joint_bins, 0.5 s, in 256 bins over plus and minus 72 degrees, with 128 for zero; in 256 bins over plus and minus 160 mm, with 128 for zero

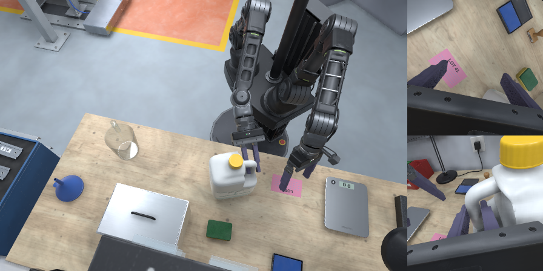R joints -75 46 -29 91 93 22 87, 434 404 1100, 30 84 -45, 94 -35 -3, 24. L joints 57 -26 15 118 -13 52 51, 322 511 1081, 24 29 -93, 97 -4 23, 110. Torso joints 530. Camera 751 589 1983, -24 -40 -89, -86 51 0

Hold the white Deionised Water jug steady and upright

127 127 126 127 122 129 135 0 128 128 128 128 128 128 128 255 128
